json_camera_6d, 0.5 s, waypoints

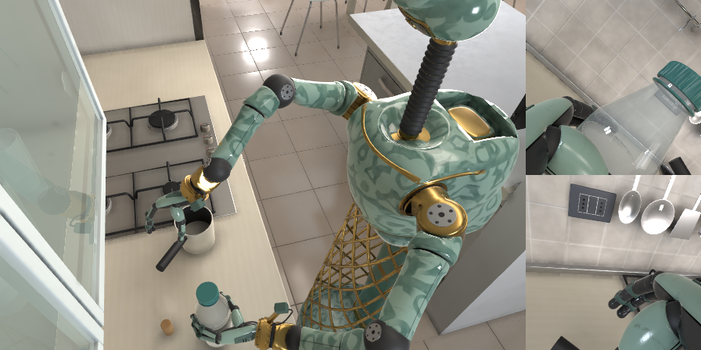R -219 130 847, -17 93 34, -94 -25 22, 62, tips 12 2 105, 18 76 106, 3 76 106. L -116 286 815, -67 -55 49, 74 -52 43, 58, tips 13 -5 104, 18 -77 105, 3 -75 105. Camera 910, 0 -66 -75
{"right": {"position": [-0.219, 0.130, 0.847], "rotation": [-0.285, 0.282, -0.916, -0.944, -0.249, 0.217], "gripper": 0.062, "thumb": [0.012, 0.002, 0.105], "index": [0.018, 0.076, 0.106], "middle": [0.003, 0.076, 0.106]}, "left": {"position": [-0.116, 0.286, 0.815], "rotation": [-0.019, -0.650, -0.760, 0.738, -0.521, 0.428], "gripper": 0.058, "thumb": [0.013, -0.005, 0.104], "index": [0.018, -0.077, 0.105], "middle": [0.003, -0.075, 0.105]}}

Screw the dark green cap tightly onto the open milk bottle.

{"right": {"position": [-0.220, 0.131, 0.847], "rotation": [-0.286, 0.282, -0.916, -0.944, -0.249, 0.218], "gripper": 0.062, "thumb": [0.012, 0.002, 0.105], "index": [0.018, 0.076, 0.106], "middle": [0.003, 0.075, 0.106]}, "left": {"position": [-0.117, 0.288, 0.818], "rotation": [-0.028, -0.650, -0.760, 0.738, -0.525, 0.423], "gripper": 0.043, "thumb": [0.015, -0.033, 0.101], "index": [0.017, -0.058, 0.105], "middle": [0.003, -0.067, 0.104]}}
